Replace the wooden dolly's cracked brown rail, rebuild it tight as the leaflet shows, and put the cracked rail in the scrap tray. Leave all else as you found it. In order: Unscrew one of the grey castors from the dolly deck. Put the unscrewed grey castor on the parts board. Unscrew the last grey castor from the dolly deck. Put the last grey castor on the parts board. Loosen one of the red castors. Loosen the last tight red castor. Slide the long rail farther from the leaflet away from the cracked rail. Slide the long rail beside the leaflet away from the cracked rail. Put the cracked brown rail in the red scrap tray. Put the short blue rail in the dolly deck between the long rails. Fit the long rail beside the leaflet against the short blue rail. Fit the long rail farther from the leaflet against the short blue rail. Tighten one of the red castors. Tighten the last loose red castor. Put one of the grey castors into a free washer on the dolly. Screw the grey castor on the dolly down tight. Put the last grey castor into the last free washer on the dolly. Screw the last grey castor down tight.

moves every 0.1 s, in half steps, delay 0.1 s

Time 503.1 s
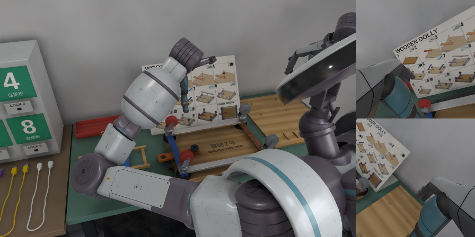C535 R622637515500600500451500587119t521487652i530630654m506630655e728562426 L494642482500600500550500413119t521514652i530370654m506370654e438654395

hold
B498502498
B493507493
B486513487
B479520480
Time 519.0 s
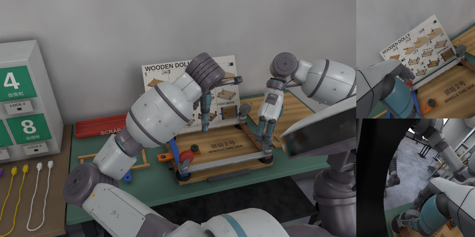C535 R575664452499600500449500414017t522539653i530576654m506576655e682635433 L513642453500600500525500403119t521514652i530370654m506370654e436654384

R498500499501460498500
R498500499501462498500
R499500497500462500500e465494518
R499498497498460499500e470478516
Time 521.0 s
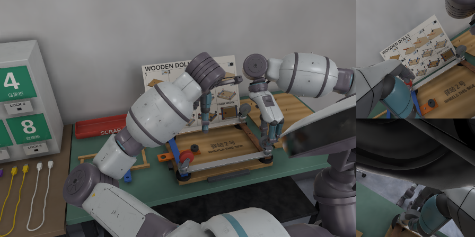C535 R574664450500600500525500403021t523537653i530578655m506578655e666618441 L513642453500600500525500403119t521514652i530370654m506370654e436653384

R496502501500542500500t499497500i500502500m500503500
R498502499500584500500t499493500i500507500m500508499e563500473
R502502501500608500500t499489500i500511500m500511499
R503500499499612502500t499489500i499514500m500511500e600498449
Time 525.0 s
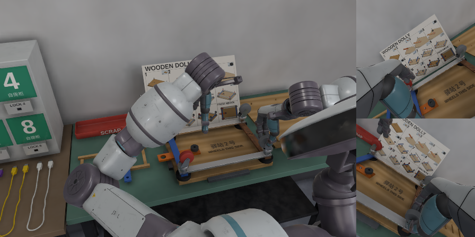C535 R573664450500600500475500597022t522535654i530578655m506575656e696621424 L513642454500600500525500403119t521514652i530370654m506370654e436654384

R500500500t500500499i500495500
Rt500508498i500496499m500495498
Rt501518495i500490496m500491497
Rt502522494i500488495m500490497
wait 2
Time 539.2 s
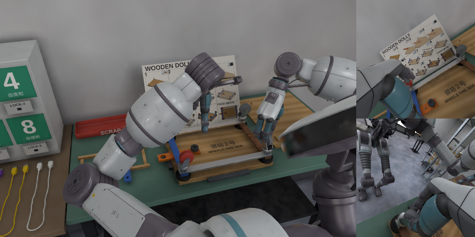C535 R574663452499600500437500422014t523536653i528573655m506567655e688626430 L513642453500600500525500403119t521514652i530370654m506370654e436653384

R503500497501458498500e464498522
R503500497501460498500
R503500497501460498500
R503500497501460498500
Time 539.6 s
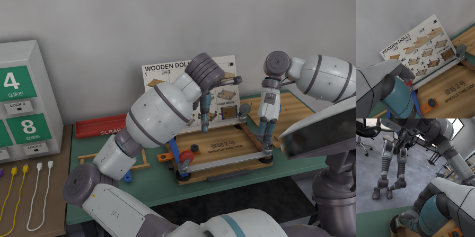C535 R574663451499600500465500406014t523536653i528573655m506568655e679627435 L513642453500600500525500403119t521514652i530370654m506370654e436654384

R503500497501460498500e465496518
R503500497501460498500
R505500497501460498500e466492515
R504500499501458498500t502526492e471472514
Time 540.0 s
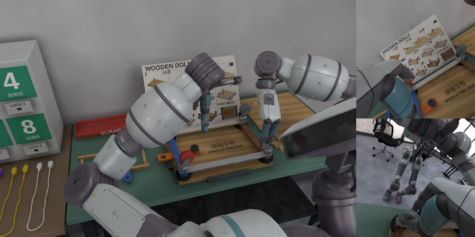C535 R574663450499600500493500400014t522536653i528572655m506568655e672627438 L513642453500600500525500403119t521514652i530370654m506370654e436654384

R504500499501458498500t501523493i501479492m500491496e474448511
R504500499501460498500t501525492i501477491m500490495e476438509
R504500501501464498500e477436506
R504500501501476498500
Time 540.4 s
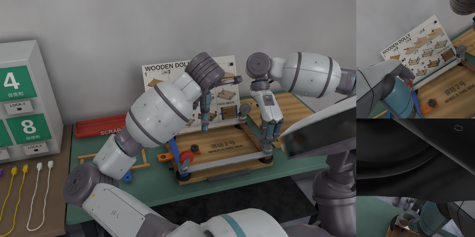C535 R574663449499600499518500402014t521536653i529572655m505568655e668619440 L513642453500600500525500403119t521514652i530370654m506370654e436653384

hold
hold
hold
R503500505t502519494i499483493m501493496e498484499
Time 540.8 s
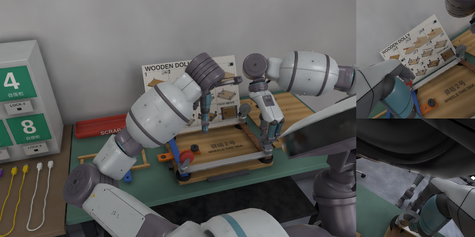C535 R574663449500600499525499403013t521536653i530572655m505567655e666615441 L513642453500600500525500403119t521514652i530370654m506370654e436653384

R500502506t500507499i500494498m500498499e498478499
Rt500499500i501500500m500501500e496474499
R499504504i501500500
R499504504t500499500i500500499e496484499
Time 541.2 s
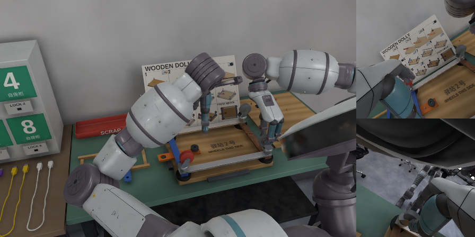C535 R574663450500600499525499403017t521535653i530574656m505569655e666611440 L513642453500600500525500403119t521514652i530370654m506370654e436654384

R497504503501508498500t500499500m500500499 Le502504501
R497502503503544499500t500497500i499502500m500502500e529496488
R499504502502584501500t500494500i500506499m500508499
R501500503501606503500t501491500i500512499m501515500
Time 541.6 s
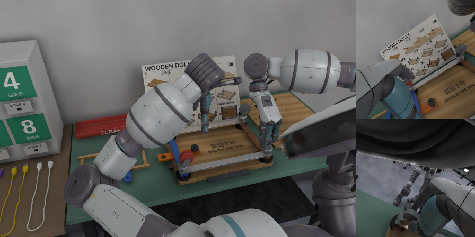C535 R573663450501600500506500400021t521532653i530576656m505571655e667610440 L513642453500600500525500403119t521513652i530370654m506370654e436654384

R504500501499612502500t501490500i500514498m501522499
R503500499499612502500t500490500i500512500e602506442
R500498500499612504500t500490500i500510500m500511500
R500498500501610504500t500490500i500509500m500507500e597490430
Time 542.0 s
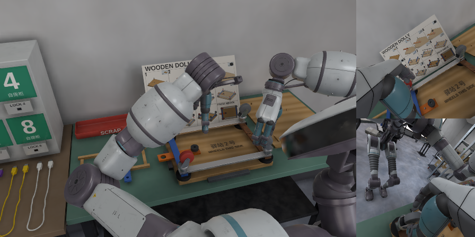C535 R573664450502600500434502424051t521521653i530591654m506593654e685611431 L513642454500600500525500403119t521514652i530370654m506370654e436654384

R503500499501608504500t500492500i500508500m500506500
R503498499501598504500m500505500
R501500498501588504500t500499500e554484448
R500498500501580503500t500501500
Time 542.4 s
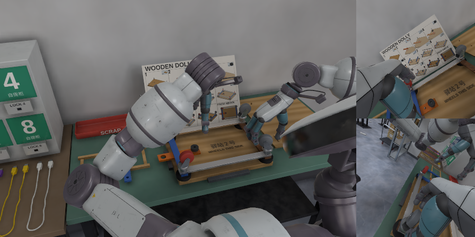C535 R574664450501600499400501494068t521512653i530600654m506600654e704608416 L513642453500600500525500403119t521514652i530370654m506370654e436654384

R498498499501576503500t500503500
R498496499503574503500t500503500
R499498497503574503500
R501498498502574501500e501514503
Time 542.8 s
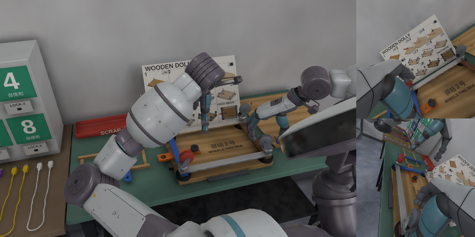C535 R573664450501600499408501539065t521515653i530600654m506600654e707605412 L513642453500600500525500403119t521514652i530370654m506370654e436654385

R500500500502576501500e488538519
R499502502502578501500e475552534 Le502500501
R498502499502588501500e455560551
R498498499502592501500e432544563
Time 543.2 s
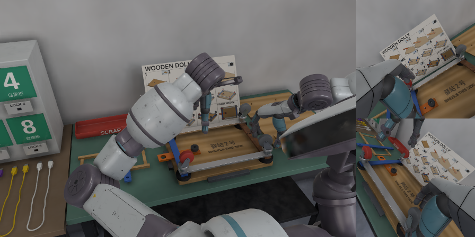C535 R574664450500600499448501585065t521515653i530600654m506600654e703614417 L513642454500600500525500403119t521514652i530370654m506370654e436654384

R496498499503566499500
hold
R500498500503506499500
hold
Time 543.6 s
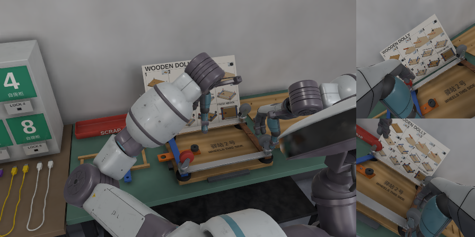C535 R573663450499600500475500597065t521515653i530600654m506600654e696617423 L513642454500600500525500403119t521514652i530370654m506370654e436654385

hold
Rt500501500i500498500m500499500
Rt500505500i500495500m500495500
hold
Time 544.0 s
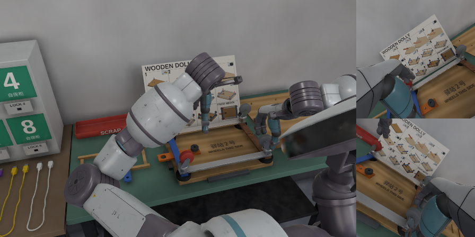C535 R573664450499600500475500597062t521516653i530598654m506599654e696617423 L513642454500600500525500403119t521514652i530370654m506370654e436654384

Rt500505500i500495500m500495500
Rt500504500i500495500m500495500
Rt500504500m500495500
Rt500504500i500495500m500495500
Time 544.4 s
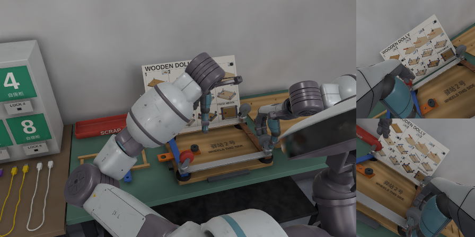C535 R573664450499600500475500597050t522522653i530592654m506592654e696617423 L513642453500600500525500403119t521514652i530370654m506370654e436654384

Rt500504500i500496500m500495500
Rt500504500i500496500m500495500
Rt500504500i500496500m500495500
Rt500504500i500496500m500495500
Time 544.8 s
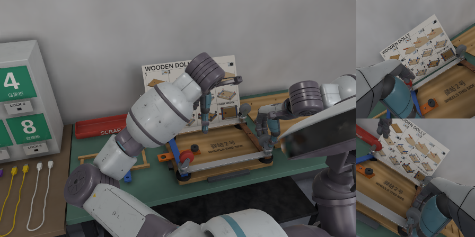C535 R573663450499600500475500597041t522526653i530588654m506587654e696617423 L513642453500600500525500403119t521514652i530370654m506370654e436654384

Rt500504500i500496500m500495500
Rt500504500i500496500m500495500
Rt500504500i500501500m500495500
Rt500504500m500495500
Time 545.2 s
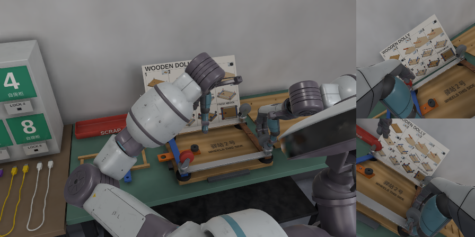C535 R573663450499600500475500597031t522531653i530585655m506580654e696617423 L513642454500600500525500403119t521514652i530370654m506370654e436654384

Rt499505500m500495500
Rt499505500m500501500
Rt500505500m500501500
Rt500505500
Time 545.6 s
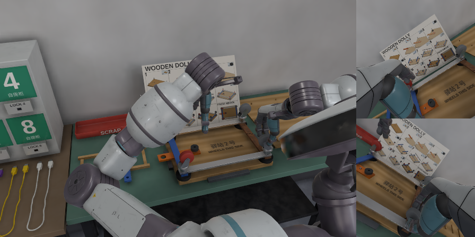C535 R573663450499600500475500597026t521536653i530586655m506580655e696617423 L513642454500600500525500403119t521514652i530370654m506370654e436654384

Rt500504500
Rt500504500
Rt500499500m500499500
Rt501507498i500495499m500497499
Rt501513496i500491498m500495498
Rt501515496i500490498m500494498
Rt501516495i500490498m500494498
Rt502519494i500488497m500494498
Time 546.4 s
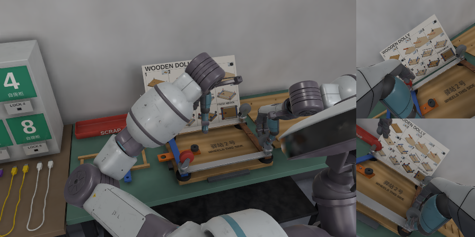C535 R573663450500600500475500597019t522541653i530584654m506578654e696617423 L513642453500600500525500403119t521514652i530370654m506370654e436654384

Rt502521492i500487496m501494497
Rt503523491i499485496m501493497
R498500499500498500500t503524491i499484496m501492497
R498500499500486500500t503525491
